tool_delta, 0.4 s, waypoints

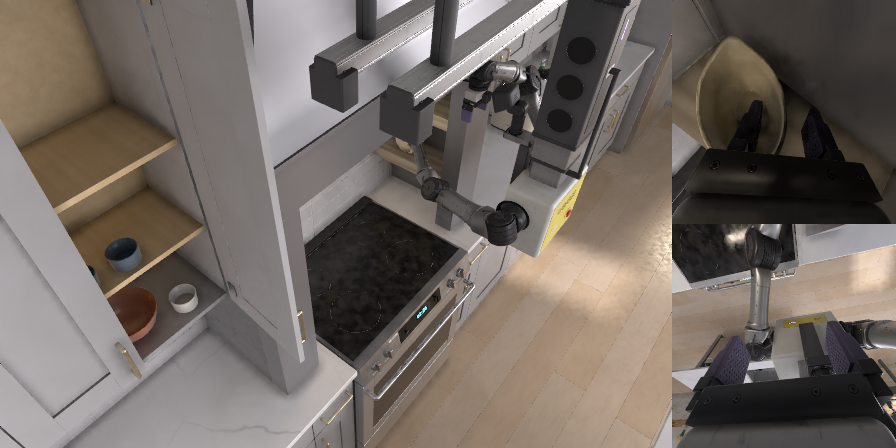R 456 1088 1632, 0 100 0, 66 0 75, 94. L 316 1518 2084, 14 65 75, 98 1 -19, 50. Base. Camera 1892, -3 71 70, 100 4 0

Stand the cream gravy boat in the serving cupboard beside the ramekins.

R500500500 L500500510500497500500
